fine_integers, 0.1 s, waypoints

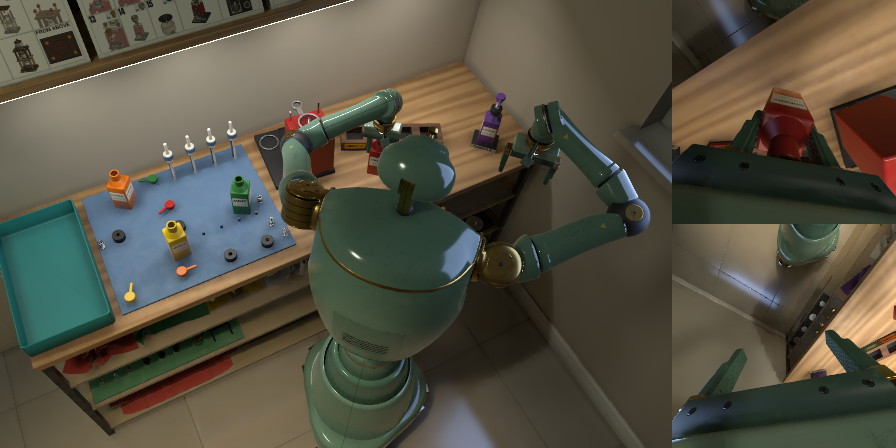R 397 -261 1186, 0 0 -100, 0 100 0, 110. L 504 159 982, -1 0 -100, -11 99 0, 56. Base. Camera -745 -72 2451, 53 15 -83, 33 -94 4
39705,-26061,118585,1,31403,-57,11000,50367,15866,98201,1667,-31286,-44,5565,0,0,0

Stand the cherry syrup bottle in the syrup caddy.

39668,-26041,118552,2,31420,3,11000,53821,11368,96324,2715,-31327,-3,4565,10,-13,-2
